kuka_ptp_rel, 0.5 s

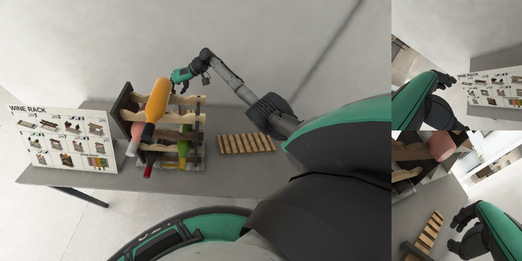R joints 52 28 -27 56 77 -69 -77, 641 -227 222, 29 7 -96, 30 94 16, 20, tips 15 29 124, 24 64 125, 6 64 125, -10 40 66, -21 39 60. L joints 68 48 -14 98 55 -114 17, 486 355 549, 0 0 -100, -100 0 0, 96, tips 15 12 123, 21 -106 124, 4 -106 125, -13 -107 122, -28 -104 102. Torso joints 359. Base. Head -27 50. Camera 81 -35 650, 55 -29 -78, -45 -89 1

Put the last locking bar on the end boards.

R: PTP_REL {A1 -0.54, A2 0.24, A3 2.44, A4 3.35, A5 -1.51, A6 -1.40, A7 1.53}
R: GRIP(20.1)
L: PTP_REL {A1 1.50, A2 2.01, A3 -0.33, A4 1.62, A5 2.37, A6 0.17, A7 1.38}
SET_torso({t1 -45.4})
